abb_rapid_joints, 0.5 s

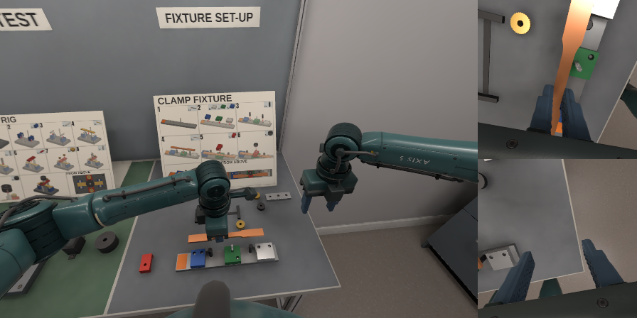R joints 83 57 -94 112 -98 83 -124, 416 -248 145, 0 -1 -100, -1 -100 1, 60. L joints 63 18 -81 99 64 -93 -11, 397 14 87, 0 0 -100, -100 -1 0, 12. Torso joints 496. Base. Head -6 40. Camera 114 -9 583, 76 -8 -64, -10 -99 0
T_ROB_R: MoveAbsJ [82.8,57.5,-94.0,112.4,-97.6,82.9,-124.0], vmax, fine, tool0;
T_ROB_R: g_MoveTo 59.8;
T_ROB_L: MoveAbsJ [62.6,17.7,-81.3,98.9,64.2,-93.4,-11.1], vmax, fine, tool0;
T_ROB_L: g_MoveTo 12.0;
Set_torso [495.6];
Set_base [0.0,0.0,0.0];
Set_head [-5.9,40.1];

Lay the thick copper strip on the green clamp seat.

T_ROB_R: MoveAbsJ [82.8,57.5,-94.0,112.5,-97.7,82.9,-123.9], vmax, fine, tool0;
T_ROB_L: MoveAbsJ [58.9,17.3,-84.1,103.7,60.6,-92.9,-5.5], vmax, fine, tool0;
T_ROB_L: g_MoveTo 0.0;
